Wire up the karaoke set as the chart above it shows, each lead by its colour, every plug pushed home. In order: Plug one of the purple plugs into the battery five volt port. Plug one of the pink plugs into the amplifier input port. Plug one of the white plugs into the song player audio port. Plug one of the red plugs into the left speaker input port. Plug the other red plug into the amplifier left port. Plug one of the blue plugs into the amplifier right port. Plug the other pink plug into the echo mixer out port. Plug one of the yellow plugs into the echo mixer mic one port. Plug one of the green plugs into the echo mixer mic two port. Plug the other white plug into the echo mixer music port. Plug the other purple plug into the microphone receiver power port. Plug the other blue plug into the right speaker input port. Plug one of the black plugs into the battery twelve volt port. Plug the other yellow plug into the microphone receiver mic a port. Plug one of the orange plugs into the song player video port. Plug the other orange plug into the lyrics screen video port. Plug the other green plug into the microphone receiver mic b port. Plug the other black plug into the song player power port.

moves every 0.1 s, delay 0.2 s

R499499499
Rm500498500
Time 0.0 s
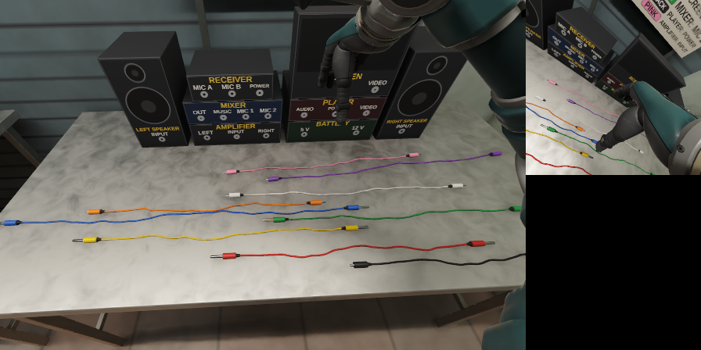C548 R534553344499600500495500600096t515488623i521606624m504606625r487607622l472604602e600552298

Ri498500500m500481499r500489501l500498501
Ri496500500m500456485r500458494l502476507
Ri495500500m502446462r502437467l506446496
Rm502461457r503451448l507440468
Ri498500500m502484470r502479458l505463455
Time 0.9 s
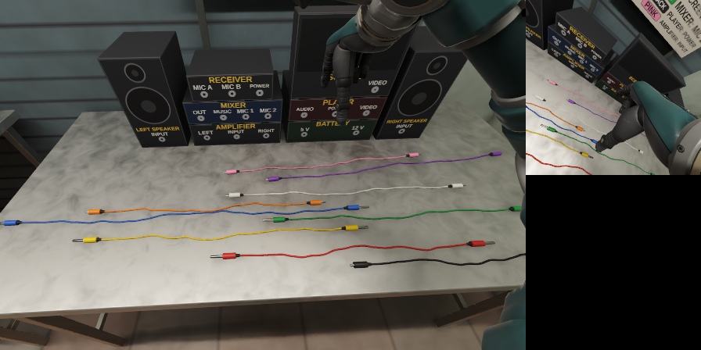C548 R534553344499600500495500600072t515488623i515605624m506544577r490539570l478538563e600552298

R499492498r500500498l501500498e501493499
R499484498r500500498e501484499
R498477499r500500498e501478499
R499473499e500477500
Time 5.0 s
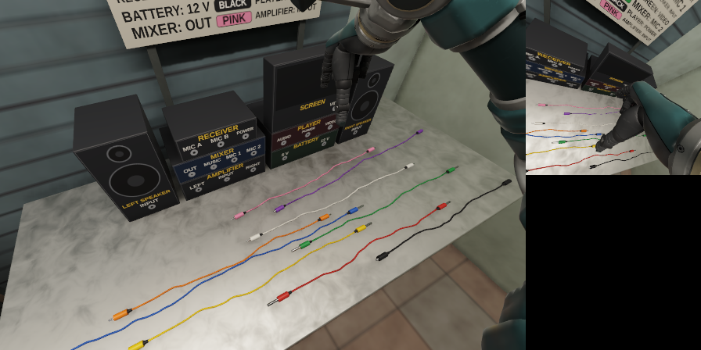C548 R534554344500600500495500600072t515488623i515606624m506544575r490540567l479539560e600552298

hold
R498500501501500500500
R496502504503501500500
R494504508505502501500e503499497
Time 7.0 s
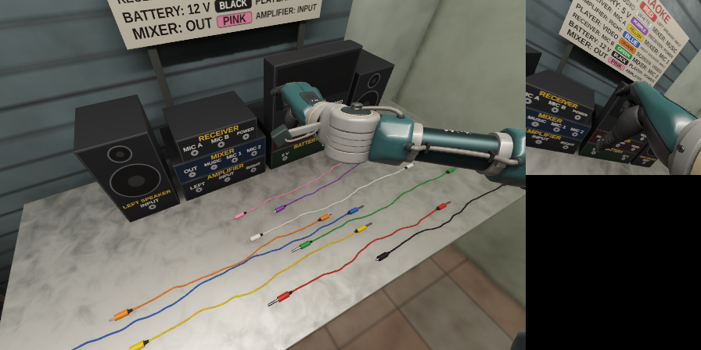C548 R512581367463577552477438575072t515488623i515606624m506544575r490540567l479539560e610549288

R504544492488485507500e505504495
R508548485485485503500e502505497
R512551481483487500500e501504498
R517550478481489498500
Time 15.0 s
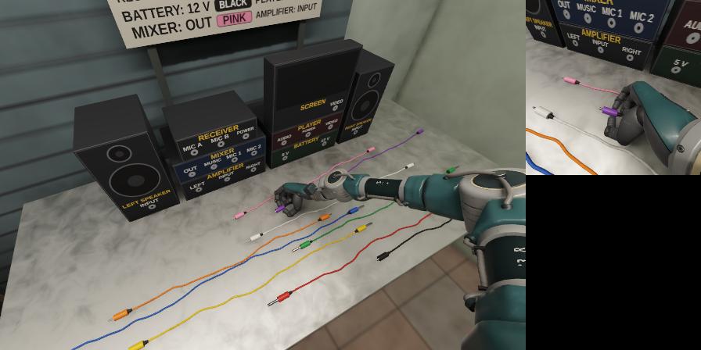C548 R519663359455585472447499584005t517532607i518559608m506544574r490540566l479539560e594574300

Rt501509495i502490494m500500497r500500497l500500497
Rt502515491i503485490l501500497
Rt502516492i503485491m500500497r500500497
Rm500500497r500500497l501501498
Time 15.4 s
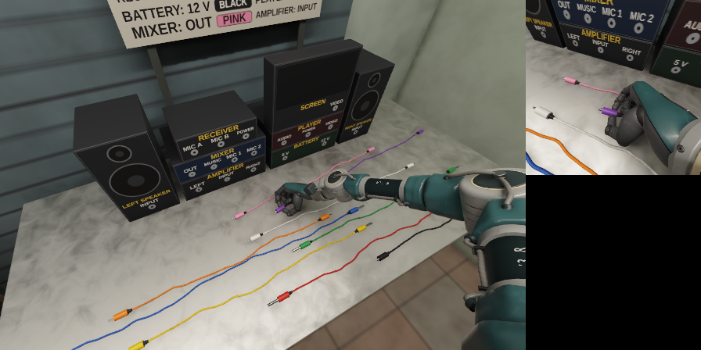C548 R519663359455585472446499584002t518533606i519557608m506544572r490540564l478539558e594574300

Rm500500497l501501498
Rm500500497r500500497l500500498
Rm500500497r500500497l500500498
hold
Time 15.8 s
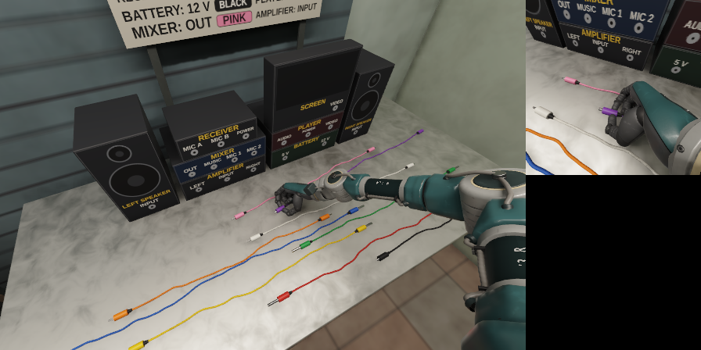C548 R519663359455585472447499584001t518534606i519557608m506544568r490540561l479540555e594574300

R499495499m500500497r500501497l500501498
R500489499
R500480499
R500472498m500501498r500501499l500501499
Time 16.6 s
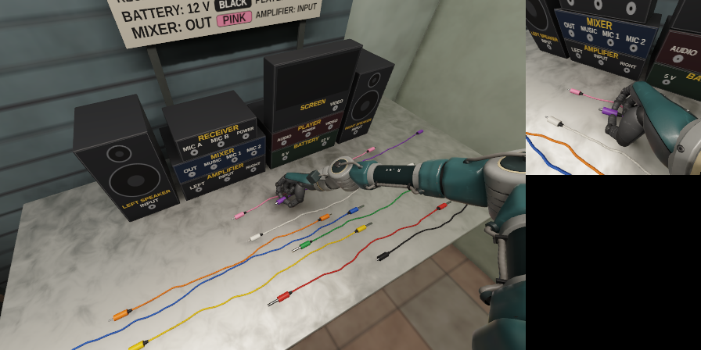C548 R519646359455585472447500585002t518534606i519557608m506545563r490542557l478542552e597560300

R499482498
hold
R499499499
hold
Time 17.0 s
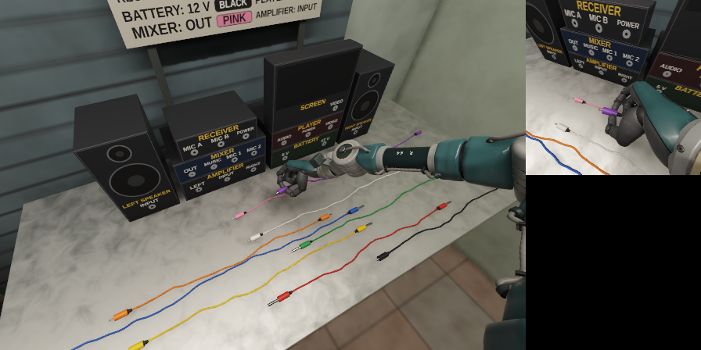C548 R519638359455585472447500585002t518534606i519557608m506545563r490542556l478542551e598553300

R499499499
hold
B499500503
B498499508
B497498510
hold
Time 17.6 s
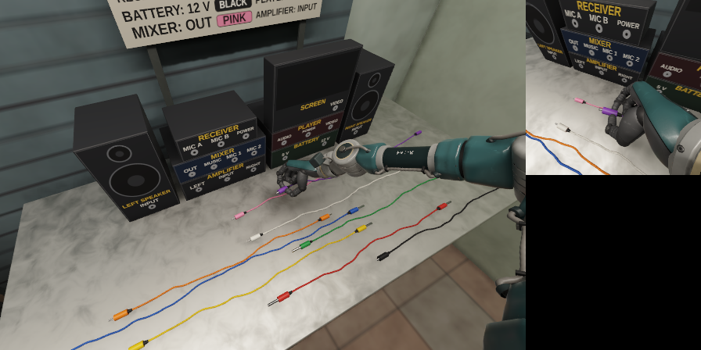C548 R519638359455585471447500585002t518534606i519557608m506545563r490542556l478542551e598553300

hold
hold
hold
hold
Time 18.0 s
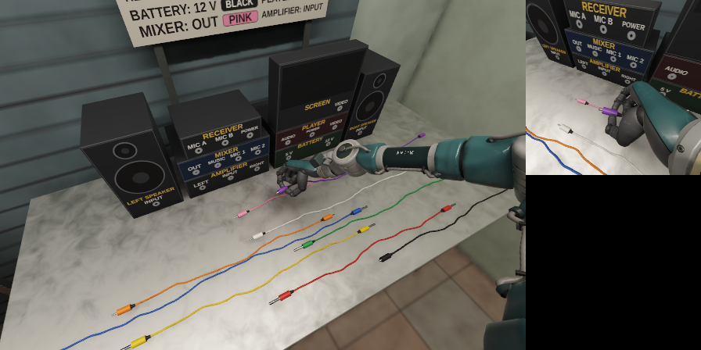C548 R519638359455585472447500585002t518534606i519557608m506545563r490542556l478542551e598553300

hold
R501500502500504500500
R503501505500509500500
R504502507500513500500
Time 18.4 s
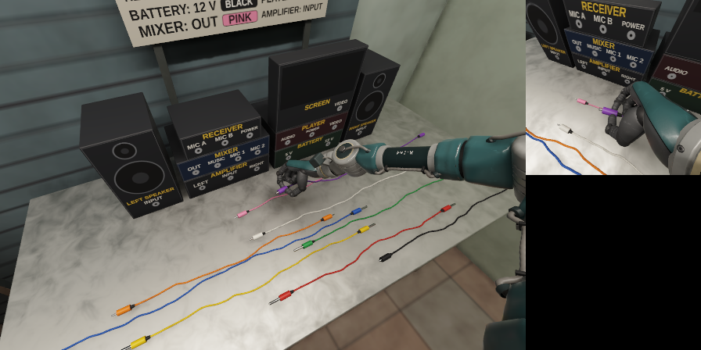C548 R519638360454585473449500586002t518534606i519557608m506545563r490542556l478542551e598552300

R505502508501516500500
R506503511501521499500
R508503514500524499500
R509504516500526500500e486488509
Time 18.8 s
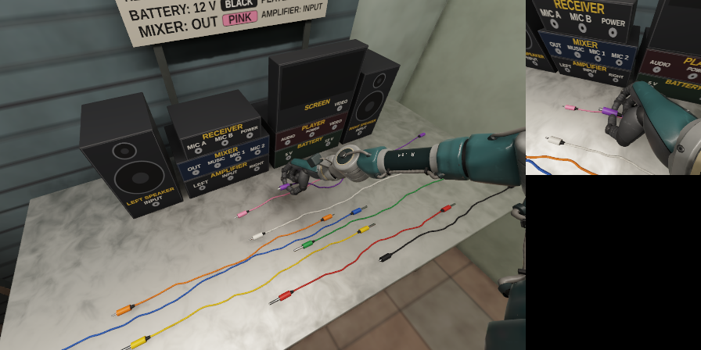C548 R522639364449585485471500596002t518534606i519557608m506545563r490542556l478542551e596548301

R509504517501526500500e489494507
R509503516501526499500e490499507
R507501515500526499500e492503506
R507502514500526499500e494508505
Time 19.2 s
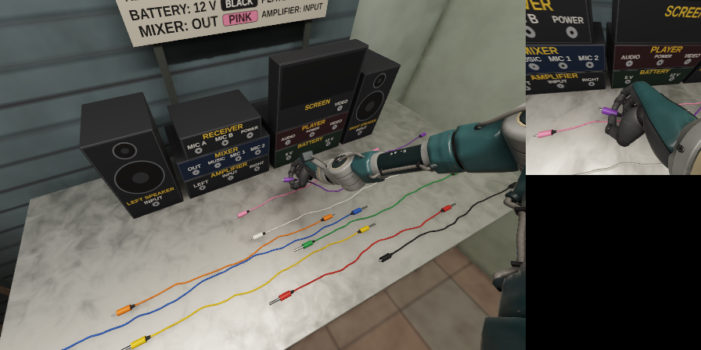C548 R526641372447585506510499600002t518534606i519557608m506545563r490542556l478542551e591544304

R507502514500525499500e493513506
R506506514500525499500e495520505
R506510515500526500500e493527506
R507515516500526500500
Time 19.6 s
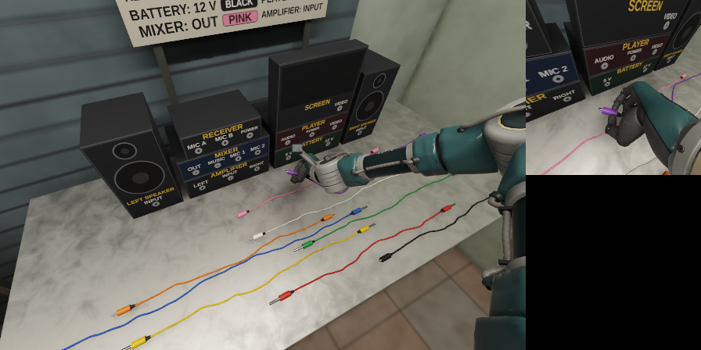C548 R530642380454585524546500589002t518534606i519557608m506545563r490542556l478542551e589549306

R506516517500525499500e486537507
R502516520500524499500e483542506
R500518523500523499500e473540508
R493515527501519500500
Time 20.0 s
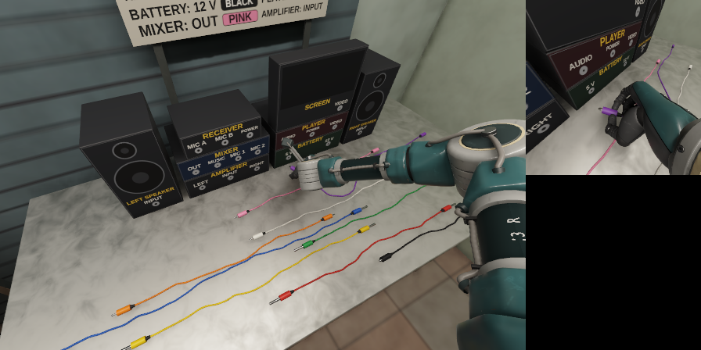C548 R533650388466586539576500565002t518534606i519557608m506545563r490542556l478542551e583564309

R488512527501514500500
R488507523501509499500
R491503516501505499500
R495500508
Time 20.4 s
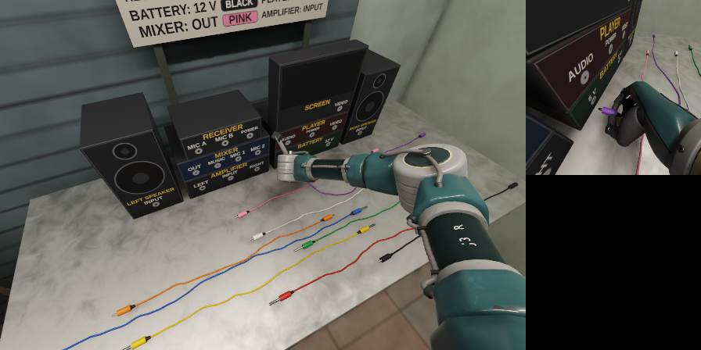C548 R530656399476586546588500547002t518534606i519556608m506545563r490542556l478542551e568574313

R498499502500501500500
hold
hold
R502499496
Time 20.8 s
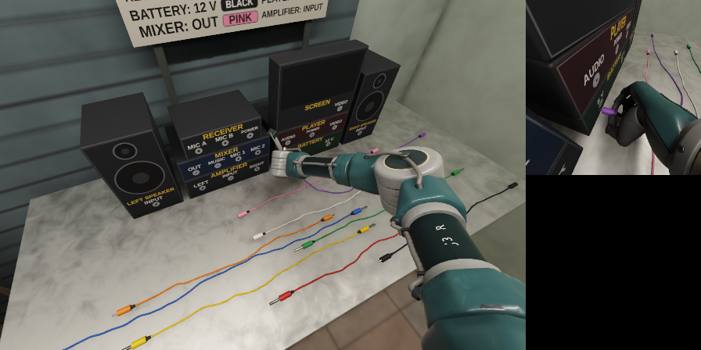C548 R529656402477586546590500545002t518534606i519557608m506545563r490542556l478542551e564575314

R506498494
R508498494501501500500
R507498496
R504499498
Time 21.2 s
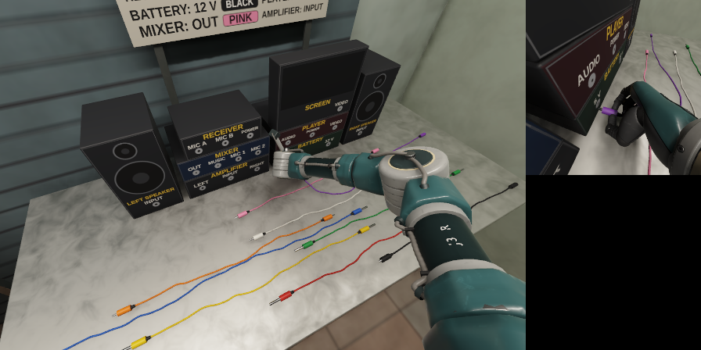C548 R531656400478585547590499544002t518534606i519557608m506545563r490542556l478542551e567575313

hold
R499499499
hold
R499499499
R499499501500502500500
R498500503500503500500
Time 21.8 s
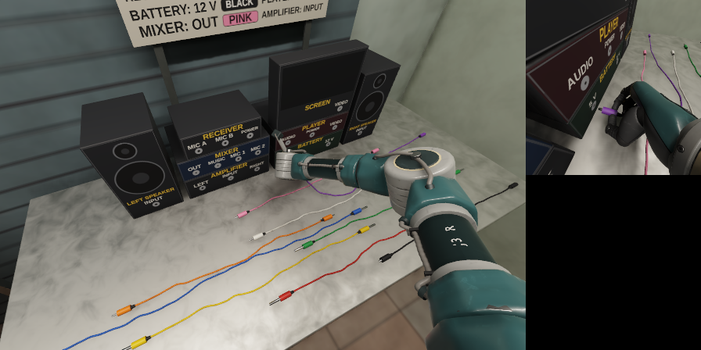C548 R532656400478585547590499544002t518534606i519557608m506545563r490542556l478542551e568575313

R498501503500504500500
R498501502500503500500e491501502
R499501502501502500500e492500502
R499499503
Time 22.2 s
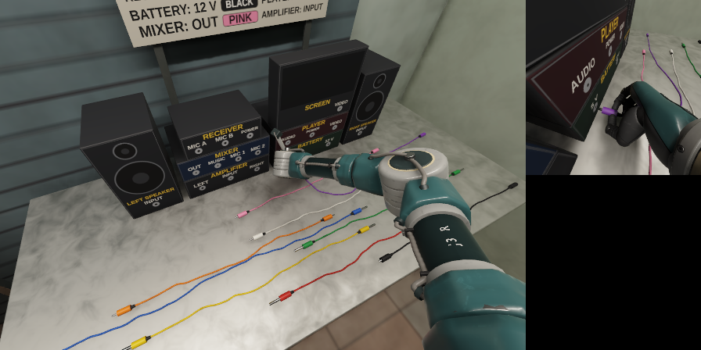C548 R532656402479585548592500540002t518534606i519557608m506545563r490542556l478542551e565576314

R498499503
R498499502
R499500501
hold
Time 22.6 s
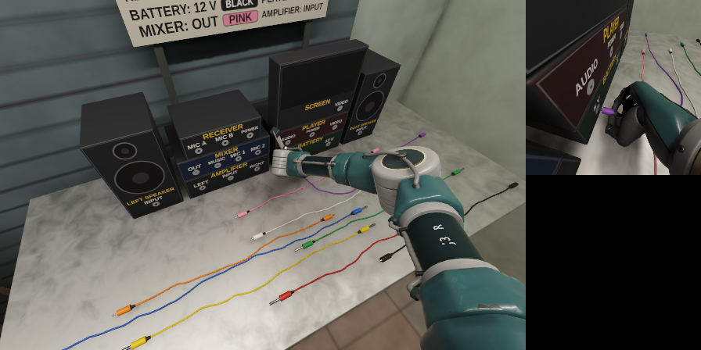C548 R531656403480585549592499539002t517534606i519556608m506545563r490542556l478542551e563576314

R499499500
hold
hold
R499498500
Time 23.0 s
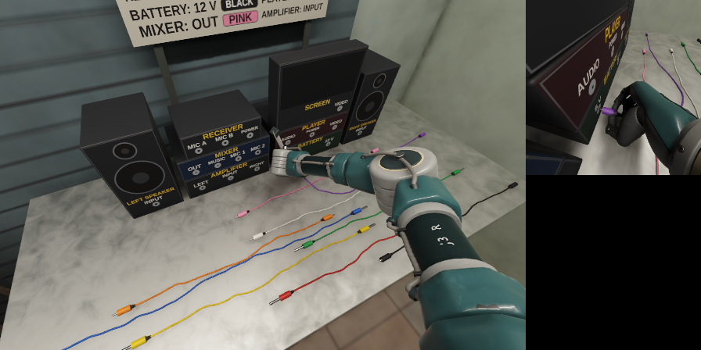C548 R531656404480585549592499539002t517534606i519556608m506545563r490542556l478542551e563576314

R498496501
R498497502
R497498503
R495498503
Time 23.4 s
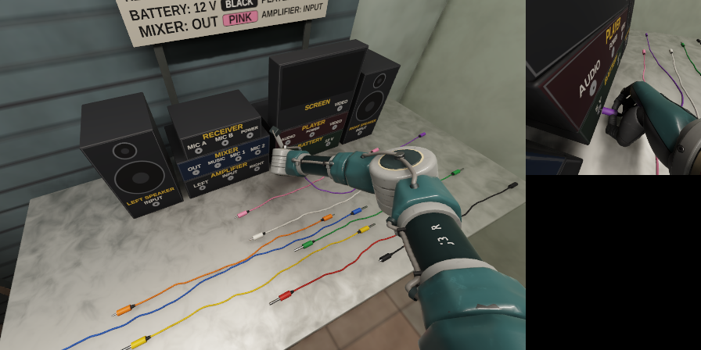C548 R531656404480585549592499539002t517534606i519557608m506545563r490542556l478542551e563576314

R494497504
R494497505
R493498506
R492498506
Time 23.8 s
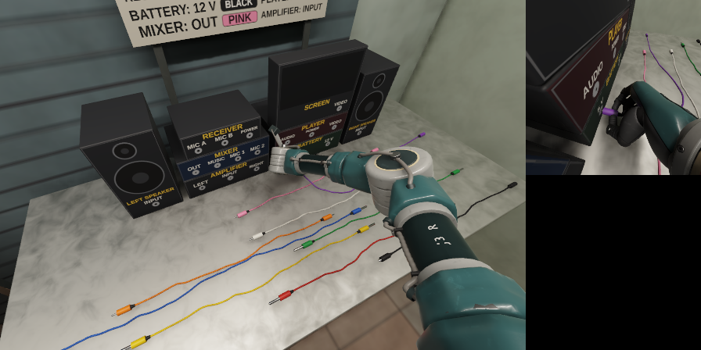C548 R530656405480585549592499539002t516534606i519557608m506545563r490542556l478542551e561576315

R493498506
hold
R499500499500500500500
hold
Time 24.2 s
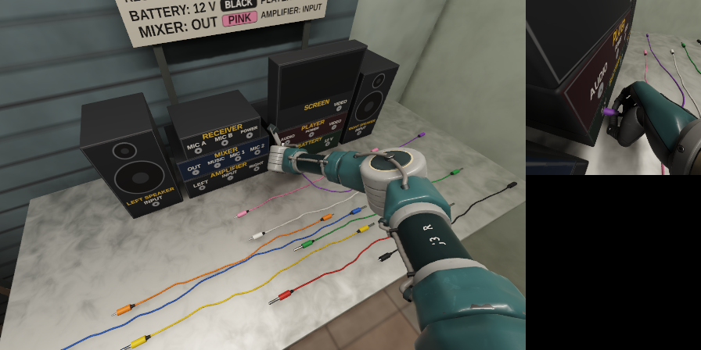C548 R530656407480585549592499538002t515534606i519557608m506545563r490542556l478542551e559577316

hold
hold
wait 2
R498499498t503510495i502490494r500501500
R499500496t501503499i501497499r500501500
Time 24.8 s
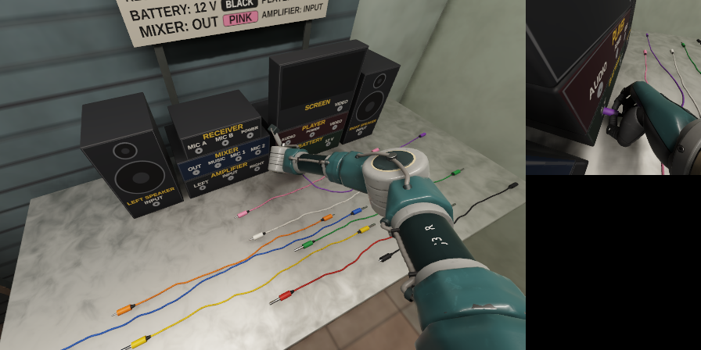C548 R530656406480585549592499538002t516534606i519557608m506545563r490542556l478542551e560577315

R500499496t500499500i499500500r500499500
R500498496t499498500i499501500r500499500
R501495493t499498500i499501499
R502490489t499497500i500502499
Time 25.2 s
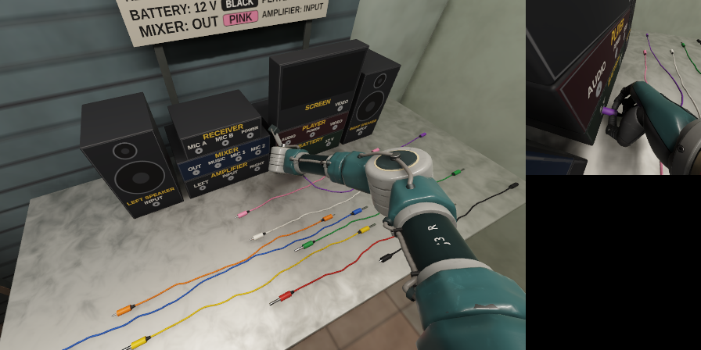C548 R530655405480585549592499538004t516533607i518558609m506545563r490542556l478542551e562576314

R506484483500498500500t500494500i500508499m500499502r500500502l500499501
R511479477500495500500i499508500m500499506r500500504l500499503
R513478469500489500500t501498500m500500507r500497504l501498504e543477489
R510479462500483500500i499501500m500500506r500499506l501500504e548475483
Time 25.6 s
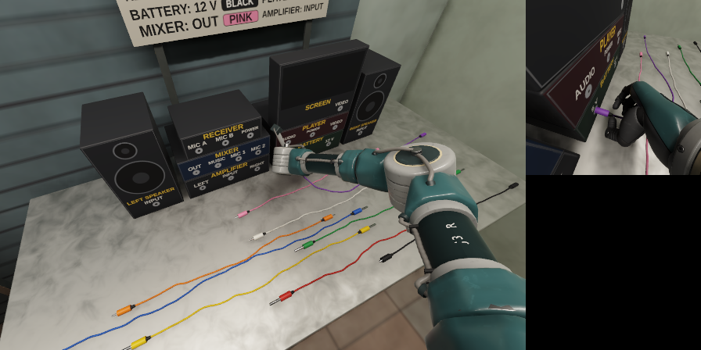C548 R533649398479585548591499541013t516527606i518565608m506544565r490542558l478541552e572571312

R499483458500478500500t501501500m500500505l501500502e546480479
R487486457500474500500m500500504r500501503l500500502e537485480
R479488459500473500500m500500503r500500502l500500502e529488482
R475490460500473500500r500500502e522490485
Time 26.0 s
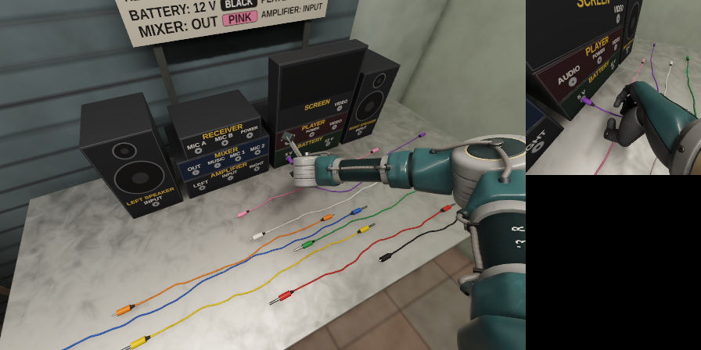C548 R533642381465585540574499567013t517527606i517567608m506544573r490540564l478540556e591562305

R472494465499473500500l500500502e517492488
R470497470499473500500r500500501e511494492
R468498476500473501500e504495497
R466500480500473501500e498495502
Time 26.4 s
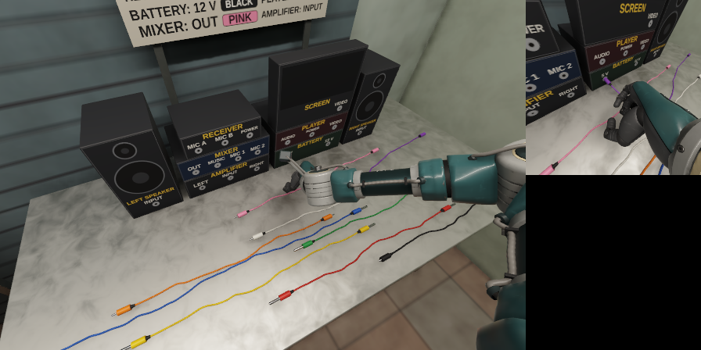C548 R521639365453585522542499591013t517528606i517567608m506544574r490540566l478540558e598559300

R464503484500473500500l501499501e490495508
R463505488500473500500e483494513
R464509491500474500500
R468513493500476500500
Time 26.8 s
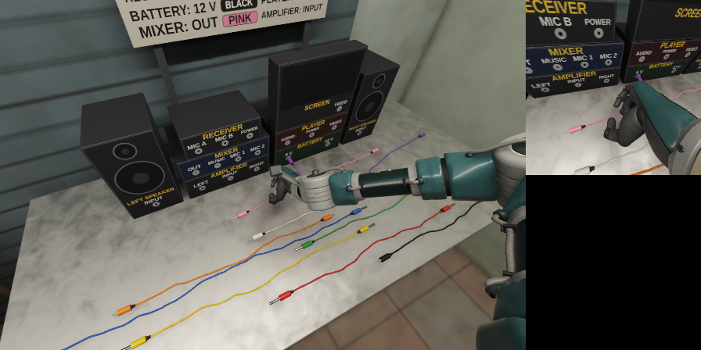C548 R506640358447585502502499600013t517528606i517567608m506544574r490540566l479539559e594556303

R476517495500480501500
R484520496500484501500
R492519498500489500500
R497517499500493500500
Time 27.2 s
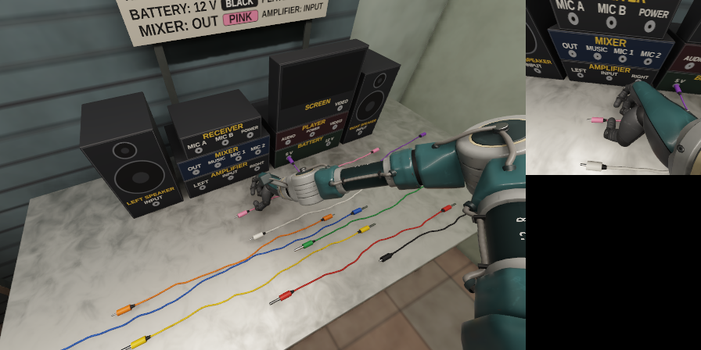C548 R495647355449585485472499596013t517528606i517567608m506544574r490540566l479539560e585558309

R498510500
R499503499
hold
hold
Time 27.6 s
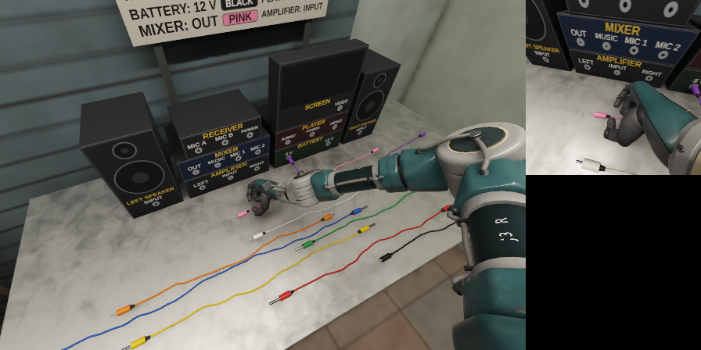C548 R495652355450585482465500594013t517528606i517567608m506544574r490540566l479539560e583561309

R496503499
R492507499
R487513497
R485516495
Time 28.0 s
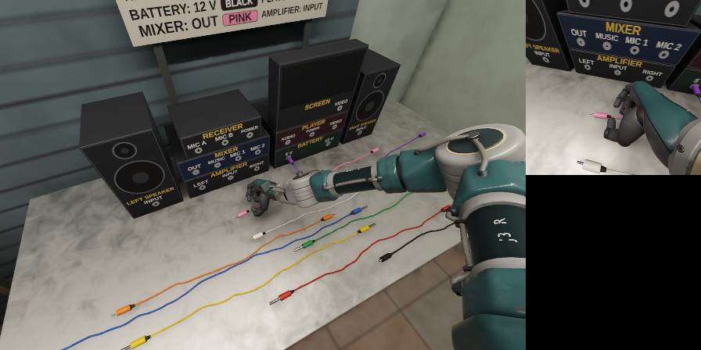C548 R493653355450585482466500594013t517528606i517567608m506544574r490540566l479539560e582562310

R489517496
R493515497
R497510499500501500500
R498506499
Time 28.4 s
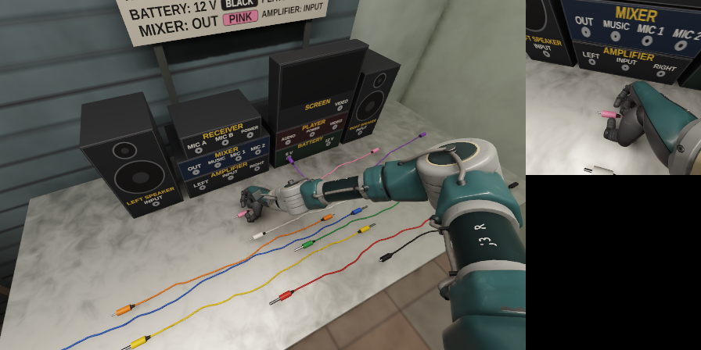C548 R489661354450585482466500594013t517528606i517567608m506544574r490540566l479539560e579570310

R499503499
hold
hold
hold
